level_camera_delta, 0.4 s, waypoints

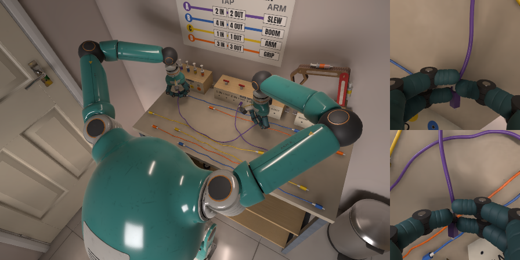R 181 767 593, 5 100 -1, -34 3 94, 1, tips 0 -11 130, 12 5 130, -12 8 132. L -171 768 806, 1 100 2, -99 1 -12, 0, tips 0 9 128, 12 -4 130, -12 -9 131. Base. Camera 826, -10 79 60, 99 12 0

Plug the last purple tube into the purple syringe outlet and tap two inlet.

R412497578496454498499t500504498i500497498m500495498 L468500548501550500500t500485490i500513491m500517491 B500500500
